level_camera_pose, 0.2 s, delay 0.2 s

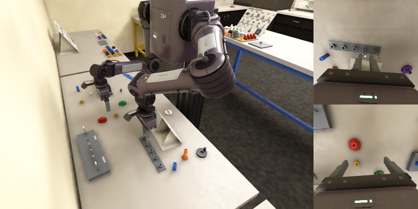R -300 617 828, 0 100 0, -50 0 87, 110. L -46 609 582, 0 100 0, -49 0 87, 22. Base. Camera 699, 0 60 80, 100 0 0
R425654457500600500450500587110 L489652395500600500451500587022 B500500500

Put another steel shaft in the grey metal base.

L489661395500600500451500587022
